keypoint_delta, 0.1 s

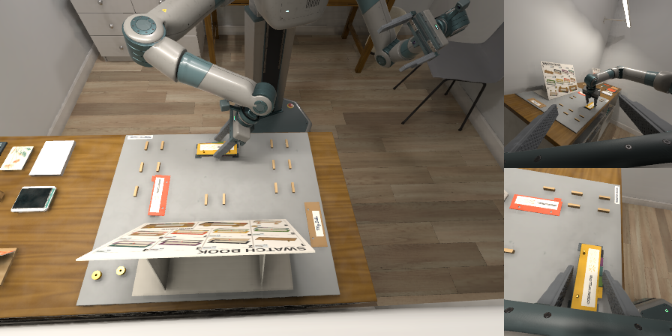R -102 687 500, -55 84 -2, -4 0 100, 61. L 450 438 704, -88 7 -47, -46 -39 80, 128. Base. Camera 722, 2 86 52, 100 -2 0

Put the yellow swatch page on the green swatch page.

R499497500501501504501501495 L500500500500500500500500499 B500500500
